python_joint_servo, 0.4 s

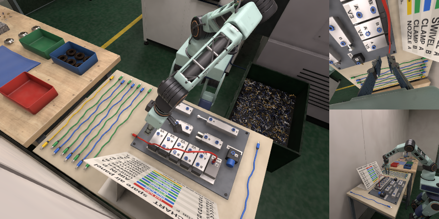R joints -49 47 -57 96 27 55 -102, 552 10 976, 4 -28 -96, 100 -2 5, 22. Torso joints 380. Base. Camera 860 223 1651, -51 -25 -82, -49 87 4
arm.servo_j([-0.850, 0.826, -1.002, 1.676, 0.472, 0.961, -1.778])
arm.gripper.move(0.022)
torso.move(0.380)
base.move(0.000, 0.000, 0.000)

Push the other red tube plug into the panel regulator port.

arm.servo_j([-0.829, 1.018, -1.026, 1.620, 0.396, 0.909, -1.752])
